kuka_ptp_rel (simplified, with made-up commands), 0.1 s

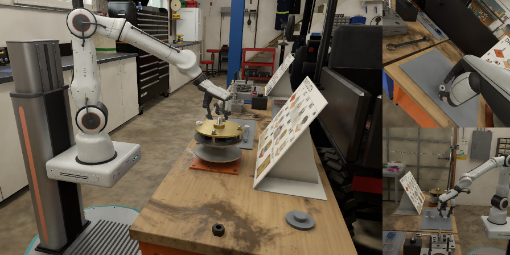R joints -28 -6 122 -27 31 19, 536 235 35, 3 0 -100, 97 25 3, 15, tips 21 40 176, 21 92 178, 9 62 105, -14 57 94, -30 56 85. Torso joints 317. Base. Camera 718 -954 419, -23 91 -33, 97 25 1

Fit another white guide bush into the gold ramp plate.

PTP_REL {A1 0.46, A2 0.06, A3 0.42, A4 1.73, A5 -1.12, A6 -1.44}
GRIP(15.6)
